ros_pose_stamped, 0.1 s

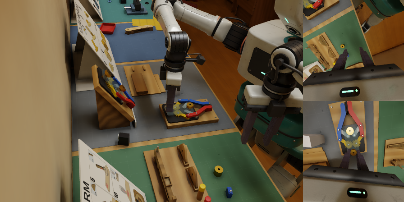R 366 -229 58, 0 0 -100, 63 77 0, 24. L 334 97 158, 0 0 -100, -78 62 0, 50. Base. Camera 883 331 700, -47 -61 -64, -81 58 5
right_pose: {position: {x: 0.3656, y: -0.2291, z: 0.0576}, orientation: {x: 0.336, y: 0.942, z: -0.001, w: 0.001}}
right_gripper: {position: 0.0235}
left_pose: {position: {x: 0.3342, y: 0.0970, z: 0.1580}, orientation: {x: 0.435, y: -0.901, z: -0.002, w: 0.001}}
left_gripper: {position: 0.0496}
base: {forward: 0.0000, left: 0.0000, turn_left: 0.000}

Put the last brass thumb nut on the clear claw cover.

right_pose: {position: {x: 0.3656, y: -0.2291, z: 0.0565}, orientation: {x: 0.487, y: 0.873, z: -0.001, w: 0.000}}
right_gripper: {position: 0.0192}
left_pose: {position: {x: 0.3343, y: 0.0970, z: 0.1579}, orientation: {x: 0.435, y: -0.901, z: -0.002, w: 0.001}}
